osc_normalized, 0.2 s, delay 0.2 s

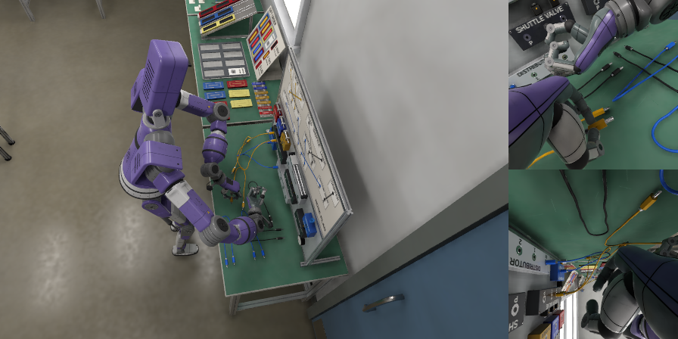R 457 -150 146, 52 76 39, -32 60 -73, 6, tips 18 32 106, 18 62 107, 6 44 74, -10 41 66. L 308 -154 51, -1 -21 -98, -98 19 -3, 1, tips 18 -34 106, 19 -56 108, 6 -45 63, -10 -43 56. Base. Camera 153 -886 1576, 17 50 -85, 98 -19 8

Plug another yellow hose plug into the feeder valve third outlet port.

[0.000, 0.000, 0.000, 0.000, 0.000, 0.000, 0.86, 0.000, 0.000, 0.000, 0.000, 0.000, 0.000, 0.000, 0.000, 0.000, 0.000, 0.000, 0.000, -0.012, 0.052, 0.139, 0.000, 0.011, 0.103, 1.00, 0.000, -0.018, -0.006, 0.000, 0.014, -0.006, 0.000, 0.000, 0.000, 0.000, 0.000, 0.000, 0.000, 0.000, 0.000]
